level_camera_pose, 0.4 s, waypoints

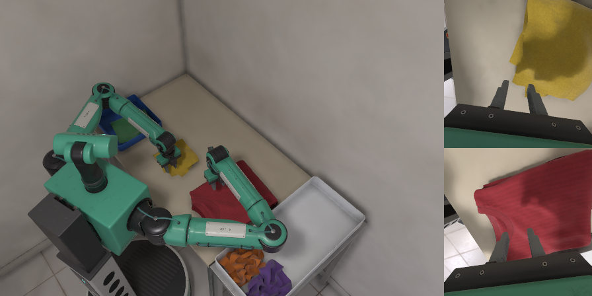R -18 1361 855, 0 100 0, 87 0 50, 35. L -254 1486 1032, 0 100 0, 77 0 64, 36. Base. Camera 1543, 0 79 61, 100 0 0
R495840464500600500587500550035 L436871508500600500577500564036 B500500500

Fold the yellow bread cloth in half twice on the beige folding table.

L436882508502600502577498564034
